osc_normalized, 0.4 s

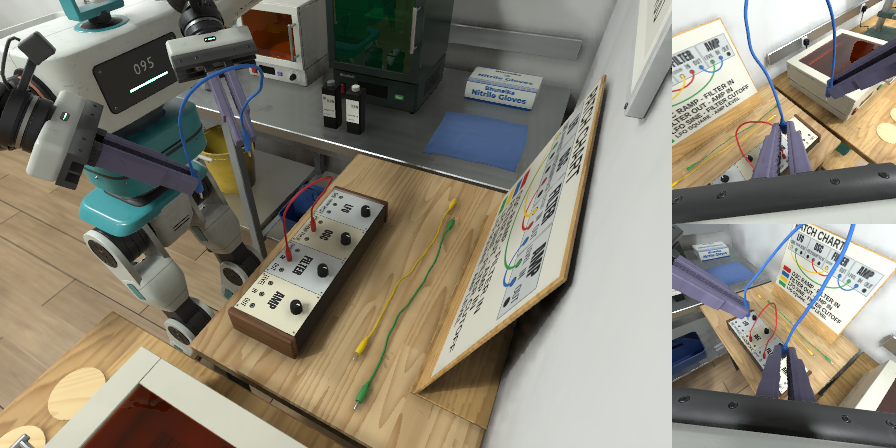R 478 -229 324, 55 54 -64, 70 -71 1, 10. L 476 -101 323, 63 -44 -64, -57 -82 0, 10. Base. Camera 885 -512 657, -38 62 -69, 87 48 -4

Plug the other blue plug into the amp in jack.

[0.000, 0.000, 0.000, 0.000, 0.000, 0.000, 1.00, 0.000, 0.000, 0.000, 0.000, 0.000, 0.000, 1.00, 0.010, 0.000, 0.000]
